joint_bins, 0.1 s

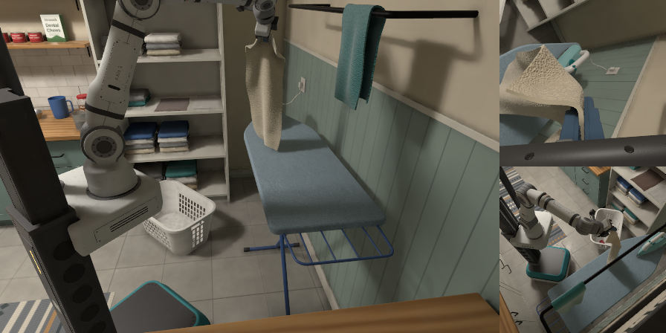R joints 25 19 76 48 61 28, 694 -140 1351, 67 41 -62, 61 17 77, 3. Torso joints 547. Camera -325 -847 1481, 69 53 -48, 61 -79 0

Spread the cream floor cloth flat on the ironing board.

127 140 110 133 139 123 2 128
